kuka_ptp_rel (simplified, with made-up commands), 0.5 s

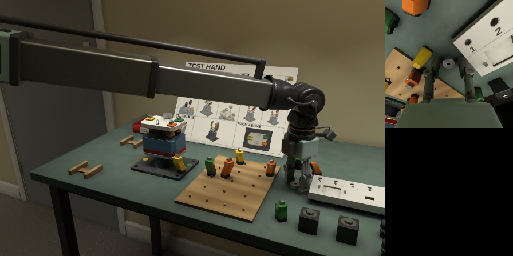R joints 52 78 238 239 0 -79 -15, 611 -725 19, 0 1 -100, -61 -79 -1, 41. Torso joints 706. Base. Camera -176 -850 456, 82 45 -35, 47 -88 -2

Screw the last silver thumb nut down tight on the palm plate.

GRIP(1.4)
